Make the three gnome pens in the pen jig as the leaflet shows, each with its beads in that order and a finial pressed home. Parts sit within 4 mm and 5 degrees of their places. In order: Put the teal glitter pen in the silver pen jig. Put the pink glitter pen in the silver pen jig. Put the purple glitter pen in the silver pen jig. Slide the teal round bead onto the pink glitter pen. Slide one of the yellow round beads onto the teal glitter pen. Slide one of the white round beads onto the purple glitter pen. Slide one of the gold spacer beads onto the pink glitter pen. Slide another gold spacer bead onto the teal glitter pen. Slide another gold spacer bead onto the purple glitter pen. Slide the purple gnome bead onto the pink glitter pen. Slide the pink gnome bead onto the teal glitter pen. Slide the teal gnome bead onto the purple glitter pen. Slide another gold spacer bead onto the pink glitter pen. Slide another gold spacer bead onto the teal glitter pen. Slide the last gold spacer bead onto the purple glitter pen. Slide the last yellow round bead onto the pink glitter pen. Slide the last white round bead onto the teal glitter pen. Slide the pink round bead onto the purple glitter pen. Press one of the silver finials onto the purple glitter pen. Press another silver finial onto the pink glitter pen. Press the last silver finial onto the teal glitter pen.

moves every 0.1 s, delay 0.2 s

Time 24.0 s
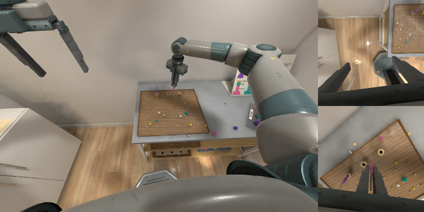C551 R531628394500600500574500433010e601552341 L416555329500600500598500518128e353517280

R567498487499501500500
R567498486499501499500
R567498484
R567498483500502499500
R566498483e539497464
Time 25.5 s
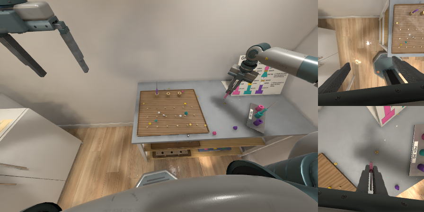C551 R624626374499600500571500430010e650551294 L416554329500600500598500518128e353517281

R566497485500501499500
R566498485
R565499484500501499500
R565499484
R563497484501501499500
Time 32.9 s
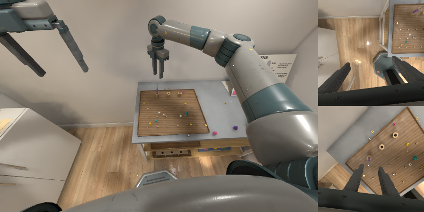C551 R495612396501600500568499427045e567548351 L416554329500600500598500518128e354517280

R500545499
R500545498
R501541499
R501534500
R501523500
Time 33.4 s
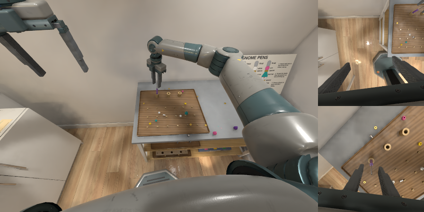C551 R494632396500600500568500427045e566559350 L416554329500600500598500518128e354517280

R501511499
hold
hold
hold
hold
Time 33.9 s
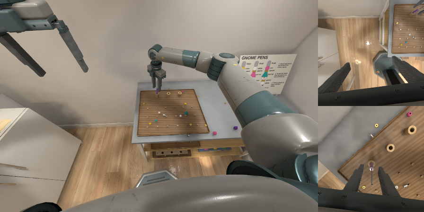C551 R494637396500600500568500427045e566563350 L416554329500600500598500518128e353517280

hold
R503499499
hold
R503499499
hold
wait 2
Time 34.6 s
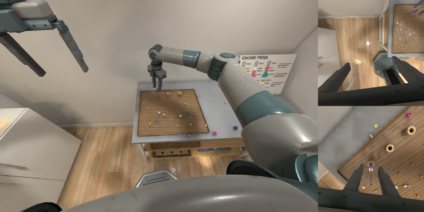C551 R495637396500600500568500427045e566563350 L416554329500600500598500518128e353517280

R501504499500500500478
R501508499
R501511498
R501509498
R501506498
hold
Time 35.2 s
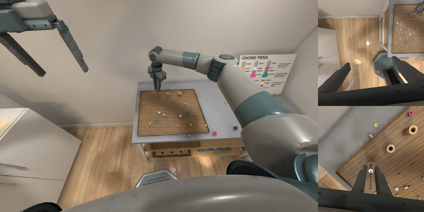C551 R495640396500600500568500427023e566565350 L416554329500600500598500518128e354517280

hold
R500499499500500500478
hold
hold
R501499499
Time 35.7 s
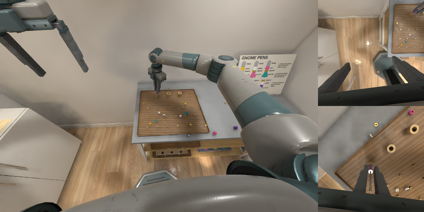C551 R495641396500600500568500427011e566565350 L416554329500600500598500518128e353517280

R501498499
R501493499
R501487500
R501477500
R501470499
R501471499
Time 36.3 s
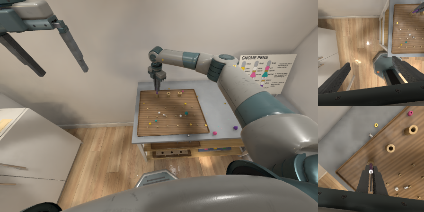C551 R494636396500600500568500427011e566563350 L416554329500600500598500518128e353517280

R501478498
R500487499
R500494499
hold
hold
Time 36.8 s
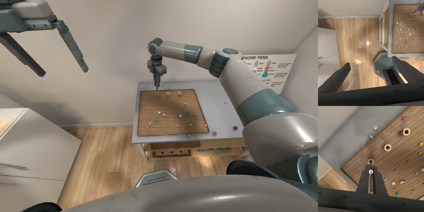C551 R494629396500600500568500427011e566558350 L416554329500600500598500518128e353517280

R509498496e507498499
R520498493e518498498
R536498487e536497495
R549500481e549501491
R559500477
R563500475
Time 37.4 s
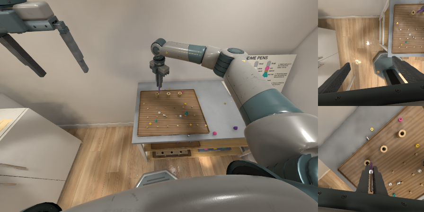C551 R503629393500600501568500427011e579557348 L416554329500600500598500518128e354517280

R564500474
R563499474
R563499474
R563498475
R563498475
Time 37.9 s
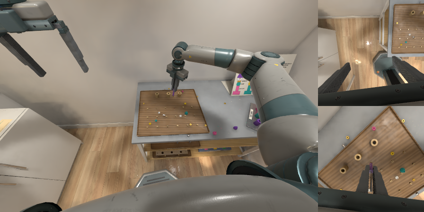C551 R530629382500600501568501427011e607558338 L416554329500600500598500518128e353517280

R563496476
R564496475
R564496475e546493459
R564497475
R563497476
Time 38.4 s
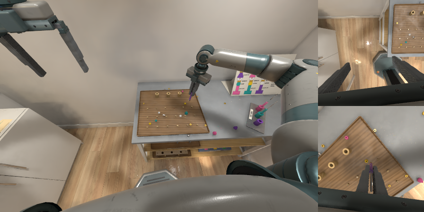C551 R561628371500600501569500427011e631556320 L416554329500600500598500518128e353517280

R563498476
R563497476
R563498475
R563498475
R563498475
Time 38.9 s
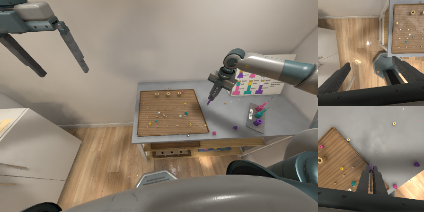C551 R587627361500600500568500427011e648554297 L416554329500600500598500518128e353517281

R563498474
R562498474
R561498474
R561497475
R561496475
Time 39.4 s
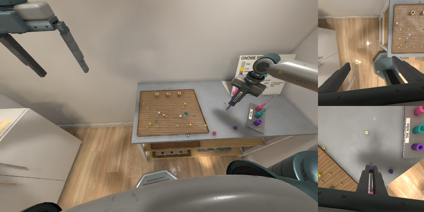C551 R616627350500600500569500427011e658551274 L416554329500600500598500518128e353517281

R562497475e509495460
R562498474e507497463
R560498475e504498468
R556499478e503498473
R541503483
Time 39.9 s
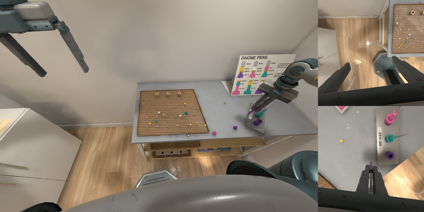C551 R644626339500600500569500427011e662548254 L416554329500600500598500518128e353517281

R524507490
R509507495
hold
hold
R500498498500500500500
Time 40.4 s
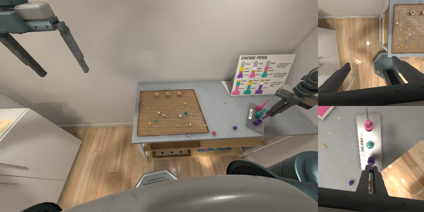C551 R658629334500600500569500427011e662548249 L416554330500600500598500518128e353518281

hold
hold
hold
hold
R497498500
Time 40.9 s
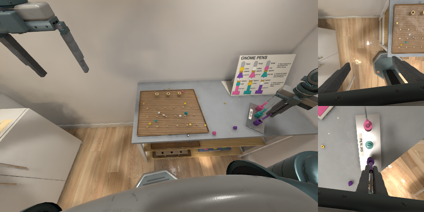C551 R659629334500600500569500427011e662548249 L416554329500600500598500518128e353518281

hold
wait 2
R499500499
R499502499
R499506499
R499511499
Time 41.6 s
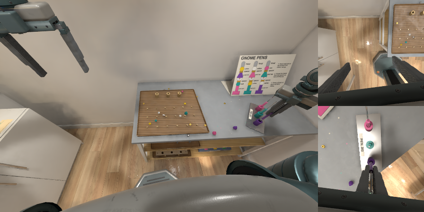C551 R658629334500600500569500427011e662548250 L416554329500600500598500518128e353518281

R499518499
R499522499
R500521499
R500515499
hold
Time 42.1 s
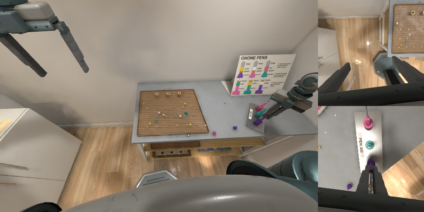C551 R658637334500600500568500427011e662548252 L416554329500600500598500518128e353518281

R499502499
hold
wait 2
R500498499500500500528
hold
hold
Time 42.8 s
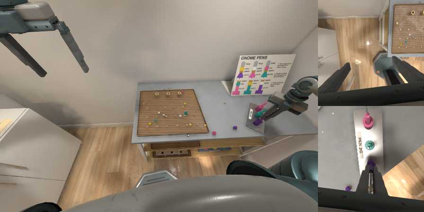C551 R658640334500600500569500427011e662548252 L416554329500600500598500518128e353518281

hold
R495498496
R488497490
R474497488
R457499490
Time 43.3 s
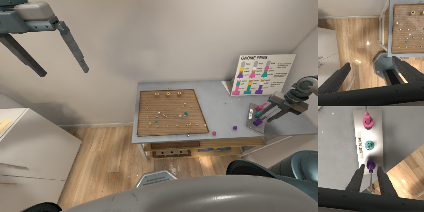C551 R657640333500600500568500427039e662548251 L416554329500600500598500518128e353518281

R442501494e501505508
R434503499
R432503502
R432504503
R433504503
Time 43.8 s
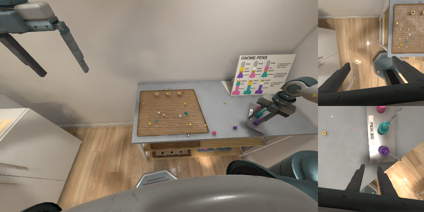C551 R636640331501600500568500427039e662549255 L416554330500600500598500518128e353518281

R434504502
R434503502500500501488
R433504502
R432504504
R431504505
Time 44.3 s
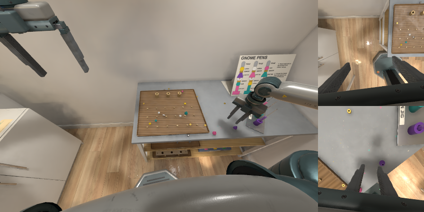C551 R606642333501600500568499427026e659553273 L416554329500600500598500518128e353517281

R431504505e473511562
R431505503e467513563
R431504503e464512562
R431504502
R432504503
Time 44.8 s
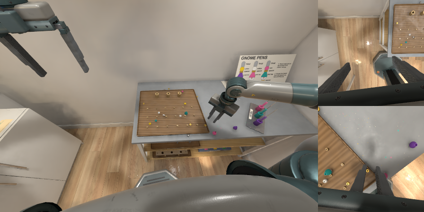C551 R571645335500600500568499427027e646559300 L416554329500600500598500518128e353517281

R432505503
R433505502
R433505500e442515549
R433504501e438512546
R432504503
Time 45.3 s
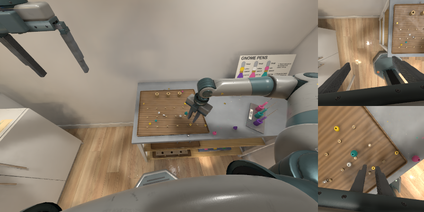C551 R541648337500600499568499427027e624567325 L416554329500600500598500518128e353517281

R432504505
R432504504
R434504503
R435504502
R443503501
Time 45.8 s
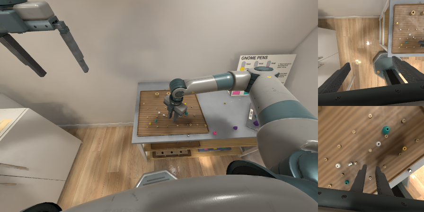C551 R513650339501600499568499427027e594572342 L416554329500600500598500518128e353517281

R457502501
R475501500
R489500500
hold
hold
